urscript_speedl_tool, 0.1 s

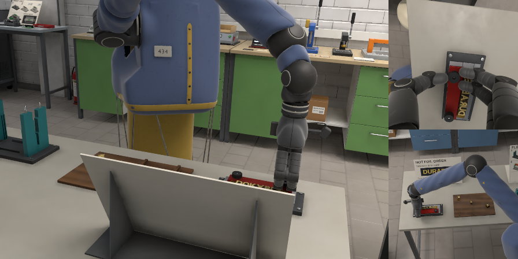R 244 438 837, 1 100 0, -27 0 -96, 21, tips 0 -22 159, 15 21 160, -15 22 160. Base. Camera 1358, 2 35 94, 100 -4 0

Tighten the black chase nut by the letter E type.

speedl(in_tool([0.001, -0.004, -0.004, 0.00, 0.00, 0.25]), a=5)
rq_move(231)
set_thumb([0.000, -0.042, -0.008])
set_index([0.000, 0.000, 0.000])
set_middle([0.000, -0.022, -0.005])
set_base([0.000, 0.000, 0.00])
